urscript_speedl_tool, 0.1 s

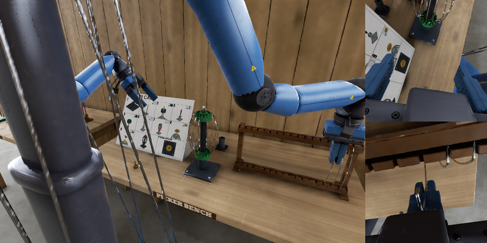R 481 380 546, 0 100 0, 90 0 -44, 6. L -151 252 813, 64 74 -21, -32 0 -95, 94. Base. Camera 1309, -1 40 92, 100 3 0

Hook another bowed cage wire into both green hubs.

speedl(in_tool([-0.026, -0.166, -0.040, -0.01, 0.01, -0.59]), a=5) # right
rq_move(255) # right
speedl(in_tool([0.000, 0.000, 0.000, 0.00, 0.00, 0.00]), a=5) # left
rq_move(0) # left
set_base([0.000, 0.000, 0.00])
